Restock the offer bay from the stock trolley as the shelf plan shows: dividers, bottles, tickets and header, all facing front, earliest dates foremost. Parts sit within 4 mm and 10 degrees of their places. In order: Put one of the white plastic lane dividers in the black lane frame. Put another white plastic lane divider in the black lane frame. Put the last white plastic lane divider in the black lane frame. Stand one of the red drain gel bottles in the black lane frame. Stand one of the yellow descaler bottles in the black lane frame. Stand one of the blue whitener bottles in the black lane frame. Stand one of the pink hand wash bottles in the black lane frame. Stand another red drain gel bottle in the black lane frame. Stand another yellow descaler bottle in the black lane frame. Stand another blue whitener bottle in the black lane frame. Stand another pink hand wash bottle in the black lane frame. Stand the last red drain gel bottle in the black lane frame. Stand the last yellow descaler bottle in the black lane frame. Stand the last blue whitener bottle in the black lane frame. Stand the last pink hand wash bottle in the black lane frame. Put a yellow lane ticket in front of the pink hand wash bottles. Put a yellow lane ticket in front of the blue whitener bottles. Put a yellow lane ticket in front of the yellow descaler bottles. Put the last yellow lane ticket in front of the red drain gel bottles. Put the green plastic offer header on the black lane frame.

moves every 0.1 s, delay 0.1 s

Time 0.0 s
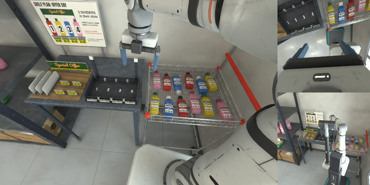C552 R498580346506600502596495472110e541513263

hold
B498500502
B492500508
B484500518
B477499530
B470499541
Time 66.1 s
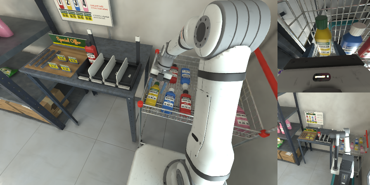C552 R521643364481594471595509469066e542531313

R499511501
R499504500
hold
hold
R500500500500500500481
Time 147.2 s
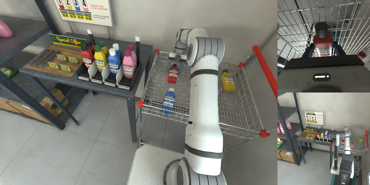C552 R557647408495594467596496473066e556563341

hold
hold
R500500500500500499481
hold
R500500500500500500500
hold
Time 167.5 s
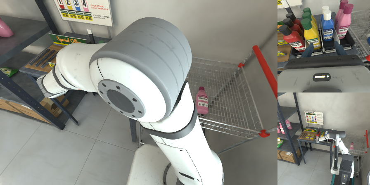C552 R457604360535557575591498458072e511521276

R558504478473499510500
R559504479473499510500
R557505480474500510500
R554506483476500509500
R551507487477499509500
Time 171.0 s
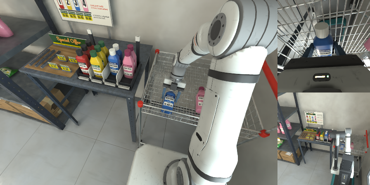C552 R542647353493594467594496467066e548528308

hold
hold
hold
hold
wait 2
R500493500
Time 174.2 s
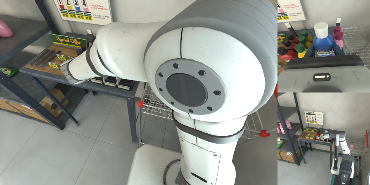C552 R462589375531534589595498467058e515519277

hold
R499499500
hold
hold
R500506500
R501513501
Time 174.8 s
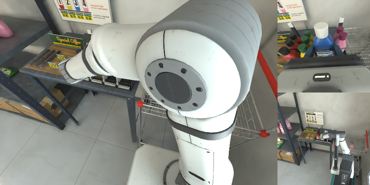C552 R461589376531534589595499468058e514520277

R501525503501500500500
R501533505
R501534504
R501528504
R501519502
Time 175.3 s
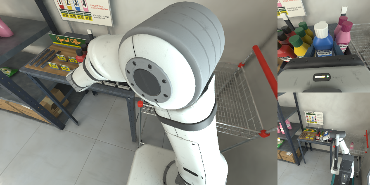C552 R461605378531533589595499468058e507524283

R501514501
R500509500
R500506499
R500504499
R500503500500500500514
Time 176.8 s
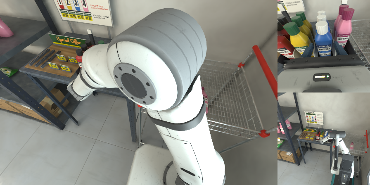C552 R459607370531533589595499468072e506524280

R519489461495500502495
R539494465489501503500
R555500472484501504500
R564505479479501506500
R565507482476500507500
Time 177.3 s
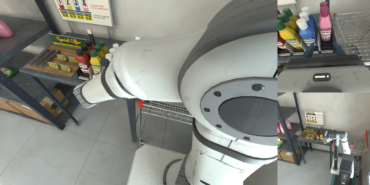C552 R483605353527557577595498468067e529514266

R561508486476500506500
R556508489478501505500
R550507493481501505500
R546506496483500505500
R542507498484500505500
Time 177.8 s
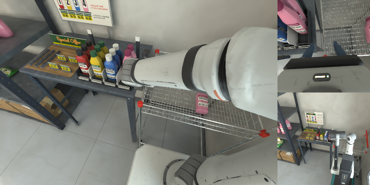C552 R510608348520583552595497469067e547512252

R540508499485500504500
R540509501484500503500
R543509502484500504500
R547509502482500505500
R553510501480500505500
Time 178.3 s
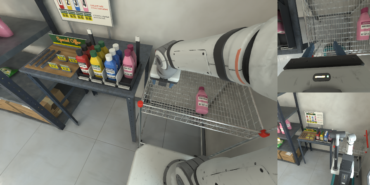C552 R531612349513595529595496470067e545512254

R558511501478500505500
R561512501476500505500
R563511500475500506500
R563511501476500506500
R563511501477500505500
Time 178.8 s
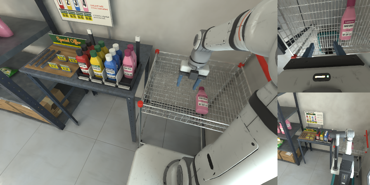C552 R562617350500599489596496471067e551515279

R561512502480500504500
R554514502485500503500
R544517502491500501500
R528520502
R514521502499499499500
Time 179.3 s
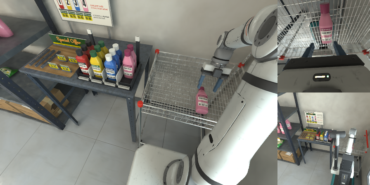C552 R587625351494594467596496472067e564524298

R504518501
R501513500
R500506500
hold
R500500500
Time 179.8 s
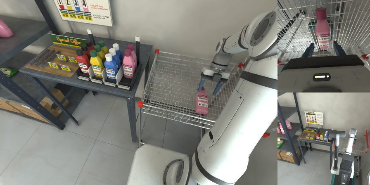C552 R588630352495594467596495473067e566526301

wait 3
R500505500
R500511501
R500522501
R500529501
R500531500
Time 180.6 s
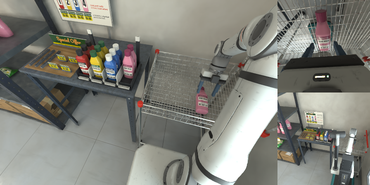C552 R588637352495594467596495473067e568529305

R500527500
R500519500500500500500
R500512500
hold
hold
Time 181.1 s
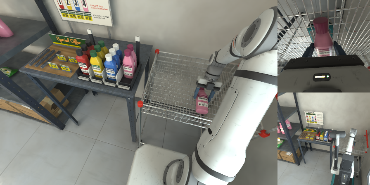C552 R588648352495594466596495473067e570532310

hold
R500500500500500500481
hold
hold
R500500500
hold
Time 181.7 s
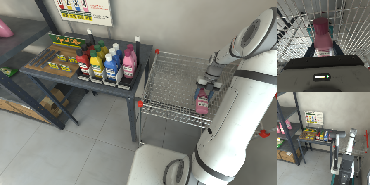C552 R588648352495594466596495473058e570532310

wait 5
R500501500
hold
hold
R500494500
R500486500
R499472500
R496460500501500500500
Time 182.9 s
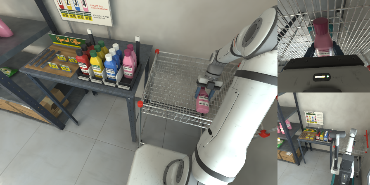C552 R588642352495594467596495473057e568530307

R485454501506500498500
R472454503512500496500
R458459504519500494500
R451466506523500494500
R447471506525500493500
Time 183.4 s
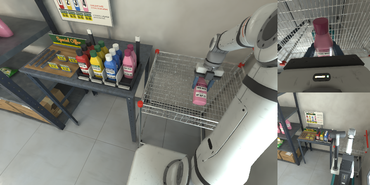C552 R572621354503600491596494471057e554517284

R446473506526500493500
R445472506526499493500
R446471506525499494500
R450473507523500494500
R455476506521500495500
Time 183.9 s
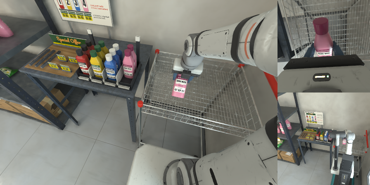C552 R545608356517592535595495469057e545512255

R460479505519499496500
R464480505517499496500
R467482504516500496500
R468483504515500496500
R468484504515500496500
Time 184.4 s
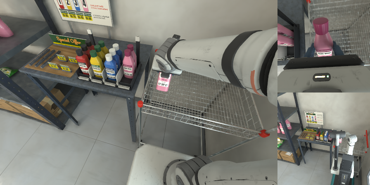C552 R526599358524575562595496468057e548513246

R466483504515500496500
R463483506517500495500
R459483508518499495500
R453484511520499495500
R448485513521500495500
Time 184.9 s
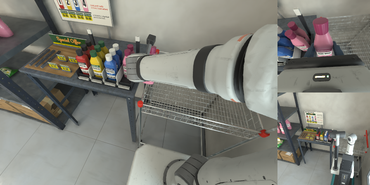C552 R506591362529550581595497468057e546512254

R447490515517500496500
R452496516511499497500
R463499514
R472500510
R482500507
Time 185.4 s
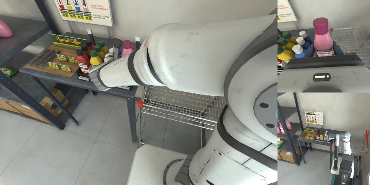C552 R483589369531534589595499468057e530514268

R489500504
R495500502
hold
R500499500501500500500
hold
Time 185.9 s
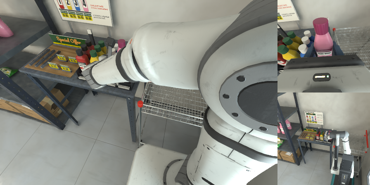C552 R480589371531534589595499468057e528515270

hold
R501506500
R501514501
R501525503
R501532504
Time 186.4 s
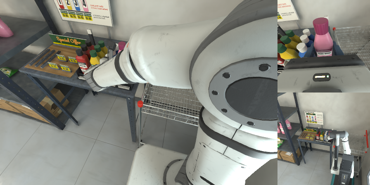C552 R481597372531534589595499468057e525516272

R501533505
R501528504
R501520502
R500513500
R500509500
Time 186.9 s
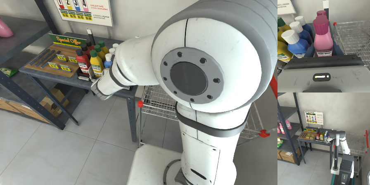C552 R481608373531534589595499468057e518519279

R500506500
R500503500
R500502499500500500515
R500503500500500500513
hold
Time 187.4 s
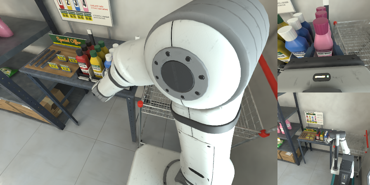C552 R481611373531533589595499468070e516520280

hold
R501500499
hold
hold
hold
R498497494
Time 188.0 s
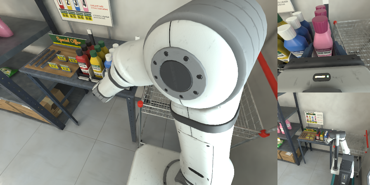C552 R481611373531533589595499468070e516520280

R496494486
R494490477
R493488472
R492487470
R492488472500500500496
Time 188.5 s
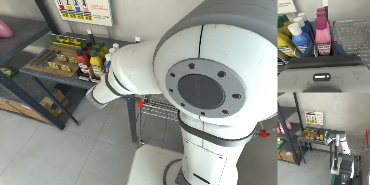C552 R477605360531533589595499468070e519517273

R494491480
R496495488
R498498494
hold
hold
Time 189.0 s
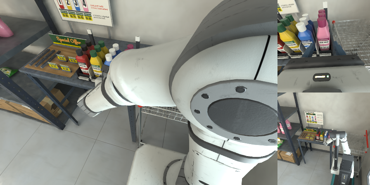C552 R476603355531533589595499468066e521516269

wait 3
B498500499
B490500494
B479500488
B469501480
R500499499 B460501473
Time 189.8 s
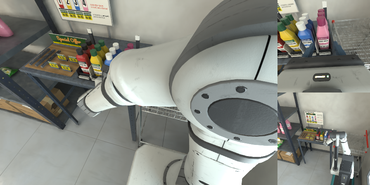C552 R476603355531533589595499468066e521516267

B453501467
B449501463
R500500499 B447501460
R501500500500501500500 B449502460
R500500500 B453502461
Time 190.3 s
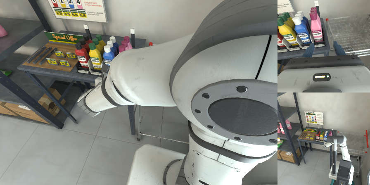C552 R476603355531533589595499467066e521516270

B460503465
B468503472
B479503482
R500500501 B490504493
R499501501 B493505504
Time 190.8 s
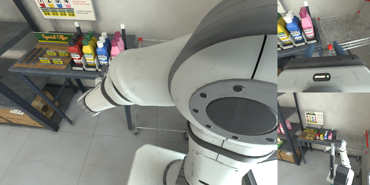C552 R476603355532533589594499467066e521516270

B488505514
B480504527
R499499498500499500500 B471503544
R499499498 B463502562
R499499498 B455500577
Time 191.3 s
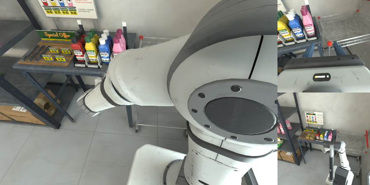C552 R476604355531534589595499468066e520516266

R499499499 B450499590
R498500499 B447497597
B447496601
B447494602
B449493598
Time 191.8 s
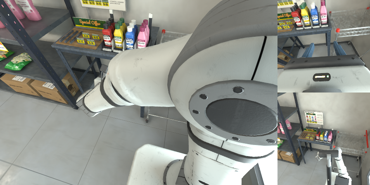C552 R475604355531534589595499468066e519516266

B454492592
R500501501 B459490580
R502499499 B466489561
B475489542
R501502504 B483487517
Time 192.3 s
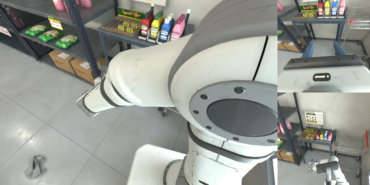C552 R475603355531533589595499468066e520516268

hold
hold
hold
hold
hold
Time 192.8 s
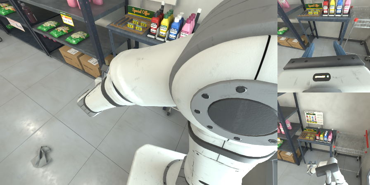C552 R476603355531533589595499468066e521516269

hold
hold
B500500500
B501500501
B503500506
